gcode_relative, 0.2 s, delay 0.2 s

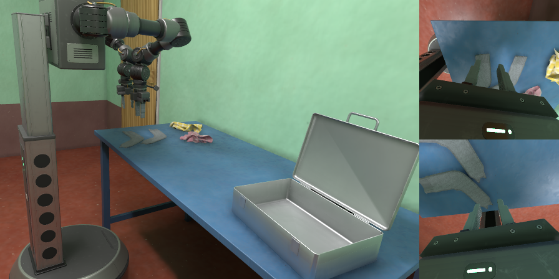R 347 -38 171, 2 0 -100, 11 -99 0, 37. L 400 252 154, 7 1 -100, 97 -22 7, 37. Base. Camera -301 -1501 541, 57 77 -29, 81 -58 8

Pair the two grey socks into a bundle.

T1 G91 G1 X-10.7 Y6.3 Z-17.3 A0.0 B0.3 C4.2 S36.9
T2 G91 G1 X-3.2 Y-9.0 Z-15.5 A-0.3 B0.5 C2.4 S36.9
